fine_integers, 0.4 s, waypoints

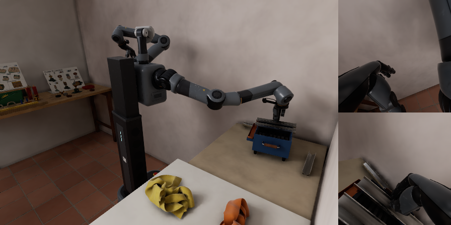R 556 -649 915, 2 -1 -100, 92 38 2, 0, tips 16 41 123, 24 54 124, 6 54 124, -14 43 56. L 143 355 1238, 0 1 -100, -92 -38 0, 96, tips 17 13 122, 29 -106 123, 6 -107 125, -18 -107 121. Base. Camera -605 -1108 1424, 56 74 -37, 79 -62 -4
55609,-64939,91547,17349,25931,56,0,1648,4100,12261,2415,5439,12439,560,5374,12418,-1356,4277,5609,14290,35473,123795,-26061,17380,163,9600,1685,1269,12194,2906,-10600,12348,560,-10692,12459,-1799,-10701,12100,0,0,0

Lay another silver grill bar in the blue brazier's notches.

55522,-64974,90539,17355,25928,41,26,2218,7172,10585,2314,3731,11637,560,3896,11570,-1340,4234,5646,14242,35532,123790,-26011,17458,142,9600,1685,1263,12196,2906,-10596,12349,560,-10689,12460,-1799,-10703,12099,-21,-2,5
